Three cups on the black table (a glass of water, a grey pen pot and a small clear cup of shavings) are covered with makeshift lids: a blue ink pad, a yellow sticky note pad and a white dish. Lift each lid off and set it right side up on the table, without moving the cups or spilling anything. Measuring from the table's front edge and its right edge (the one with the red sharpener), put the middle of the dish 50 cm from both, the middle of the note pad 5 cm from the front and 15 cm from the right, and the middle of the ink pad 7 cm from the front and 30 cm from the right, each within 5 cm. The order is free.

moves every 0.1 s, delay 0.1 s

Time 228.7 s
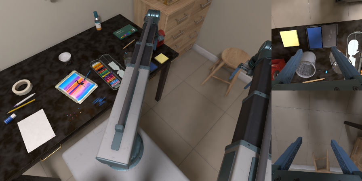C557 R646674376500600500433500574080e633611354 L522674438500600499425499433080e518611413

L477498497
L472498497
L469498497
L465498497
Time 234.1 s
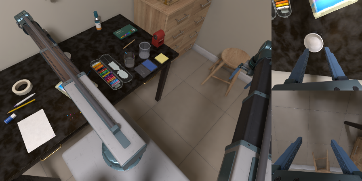C557 R647674376500600500433500574080e633611354 L367673440517598514427522435043e373611412

L500498499500500500495
L500498499500500500495
L500497499501500500495
L500497499501500500495
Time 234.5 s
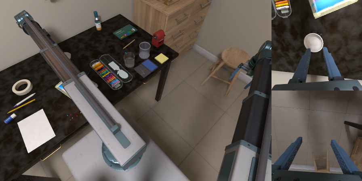C557 R646674376500600500433500574080e633611354 L367673441516598514427522435030e373611412

L500498498500500500495
L500498499500500500496
L498498499
L495498500
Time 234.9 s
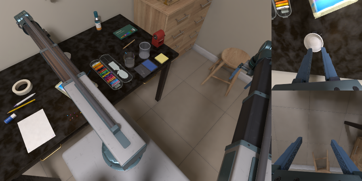C557 R647674376500600500433500574080e633611354 L367673440516598515427522435024e373611412

L495498499
hold
hold
hold
R500500499 L500499499
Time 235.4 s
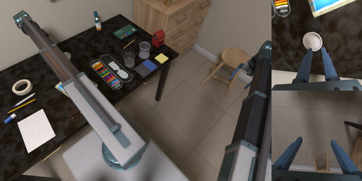C557 R647674376500600500433500574080e633611354 L366672440516598515427522435024e372611412

R500505499e499507500 L500504499e500507501
R500513499e499515500 L500513499e500515501
R500522499e499521500 L500521499e501521502
R500527499e499523500 L500526500e501523503
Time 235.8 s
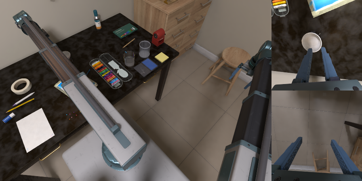C557 R646674376500600500433500574080e633610354 L366672441516598515427522435024e372610412

R500529499e499523500 L500528499e502523503
R500528499e500523500 L500527499e501523502
R500527499e500523500 L500526499e500523501
R500525499e500523500 L500523499e499523500
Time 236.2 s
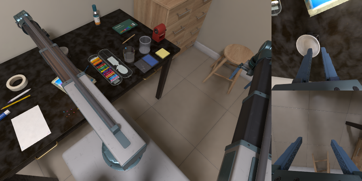C557 R646674376500600500433500574080e633610354 L366673441516598514427521435024e372610413

R500518499e500520500 L500517499e498520499
R500509499
hold
hold
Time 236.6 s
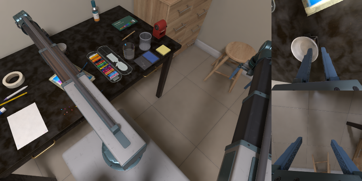C558 R646674376500600500433500574080e633611354 L366673441516598515427522435024e372611412

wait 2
L500498499
hold
R500501499 L500500499
R500502499 L500501499
R500503499 L500502499
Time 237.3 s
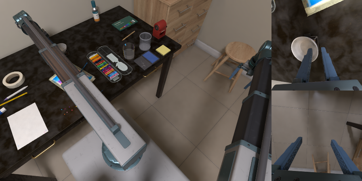C557 R646674376500600500433500574080e633611354 L365672441516598515427522435024e372611412

R500502499 L500501499
R500502499 L500501499
R500501499 L500500499
hold
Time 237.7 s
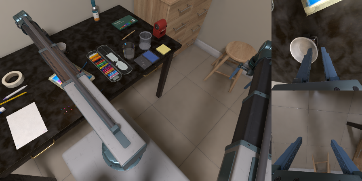C557 R646674376500600500433500574080e633611354 L365672441516598515427522435024e372611412

hold
L500498499500500500495
hold
hold
hold
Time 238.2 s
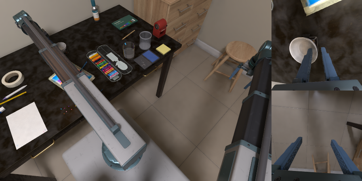C557 R646674376500600500433500574080e633611354 L365673441516598515427522435019e372611412

L501498499500500500495
hold
hold
L500498499500500500496
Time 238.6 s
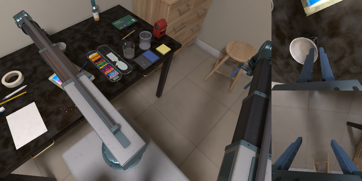C557 R646674376500600500433500574080e633611354 L366673441516598514427522435014e372611412

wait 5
L500498499500500500503
L500498499500500500503
L500498499501500500503
L500498499501500500503
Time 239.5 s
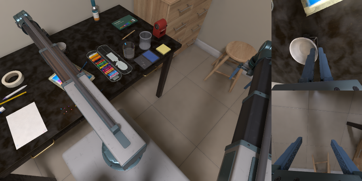C557 R646674376500600500433500574080e633611354 L366673441516598514427522435010e372611413

L500498498500500500503
L500498499500500500495
hold
hold
hold
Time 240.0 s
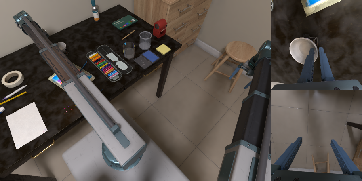C557 R646674376500600500433500574080e633611354 L366673441516598515427522435013e372611412

hold
L500498499500500500497
hold
R500499499
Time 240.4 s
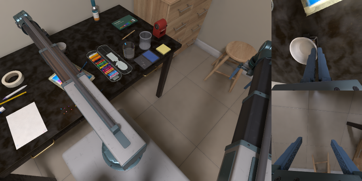C557 R646674376500600500433500574080e633611354 L366672441516598515427522435004e372611412

hold
hold
R500497499 L500497498500500500504
R500492499e500493500 L500491498e500493500
R500484499e500485500 L500483499e500485501
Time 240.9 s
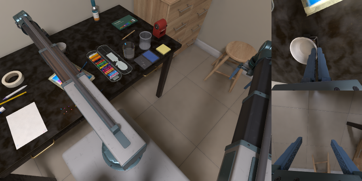C557 R646674376500600500433500574080e633611354 L366672441517597515427522435004e372611412

R500479499e500481500 L500478499e500481501
R500481499e500482500 L500480499e499482501
R500489499e500490500 L500488499e499490501
L500495499
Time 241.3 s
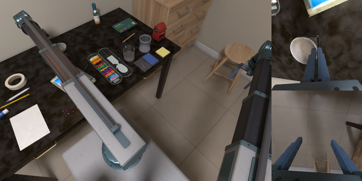C557 R646674376500600500433500574080e633611354 L366672441516598515427522435004e372611412

hold
hold
hold
L501497500
L503497502
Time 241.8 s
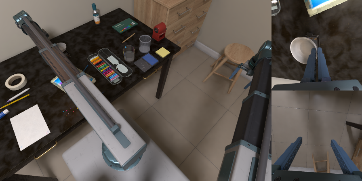C557 R646674376500600500433500574080e633611354 L366672441516598515427522435004e372611412

L506497504
L509497507
L512497510
L515497512
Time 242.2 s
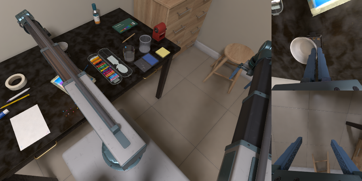C557 R646674376500600500433500574080e633611354 L368672443517598515427522435004e374611414

L516497514
L517497515
L519497517
L520497518
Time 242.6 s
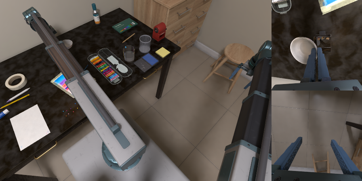C557 R646674376500600500433500574080e633611354 L375673450516598515427522435004e379611419

L521497518501500499500
L523497518
L523497516
L523497516
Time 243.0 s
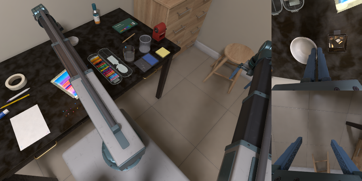C557 R646674376500600500433500574080e633611354 L384672458517597515427523435004e387611426

L521497516
L520497518
L518497518
L517497518501500499500
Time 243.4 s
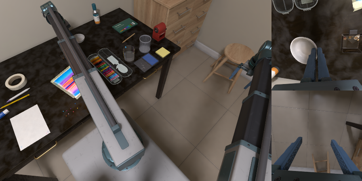C557 R646674376500600500433500574080e633611354 L393672465517597515427523435004e395611433

L516497515
L514497513
L512497510
L509497508
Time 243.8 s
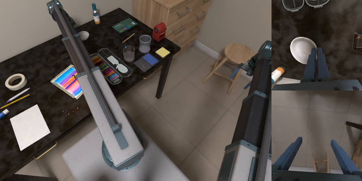C557 R646674376500600500433500574080e633611354 L400672472518597516427524435004e400611439

L506497505
L504497503
hold
L501497499
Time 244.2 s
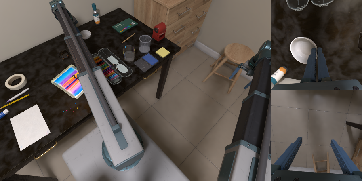C558 R646674376500600500433500574080e633611354 L402672474518597516428524435004e402611442

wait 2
L500497499
hold
R500501499 L500499499
R500507499e500509500 L500506499e500509501
R500516499e500517500 L500515499e500517501
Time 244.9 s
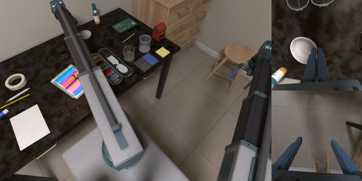C557 R646674376500600500433500574080e633611354 L402672474518597516428524435004e403611442

R500522499e500522500 L500521499e500522501
R500523499e500524500 L500522499e500524501
R500518499e500520500 L500517499e499520501
R500509498e500511500 L500508499e499511501
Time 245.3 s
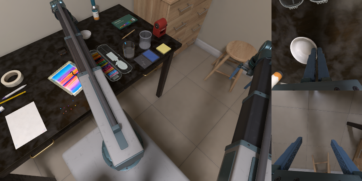C558 R646674376500600500433500574080e633611354 L402672474518597516428524435004e403611442

hold
hold
R500498499
hold
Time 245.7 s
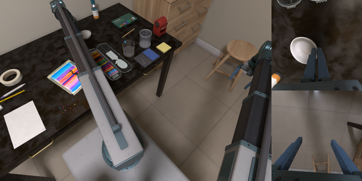C558 R646674375500600500433500574080e633611354 L402672474518597516428524435004e403611442

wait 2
R500499499 L500498499
R500500499 L500499499
R500501499 L500500499
R500502499 L500500499
R500502499 L500501499
R500502499 L500501499
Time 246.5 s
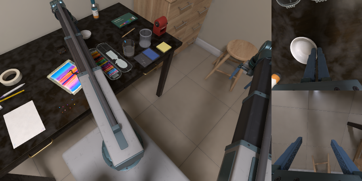C558 R646674376500600500433500574080e633611354 L402672474518597516428524435004e403611442

R500503499 L500501499
R500503499 L500502499
R500504499 L500502499
R500503499 L500502498
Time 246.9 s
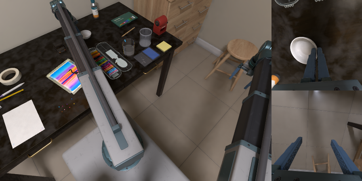C557 R646674376500600500433500574080e633611354 L402672475518597516428524435004e403611442

R500503499 L500502498
R500504499 L500502499
R500498499e500499500 L500497499e500499501
hold
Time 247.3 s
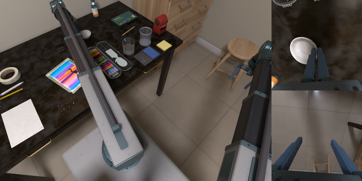C557 R646674376500600500433500574080e633611354 L402672474518597517428525435004e402611442

hold
L500497499
hold
R500498499 L500497499500500500515
L500497499500500500505
L500497499500500500511
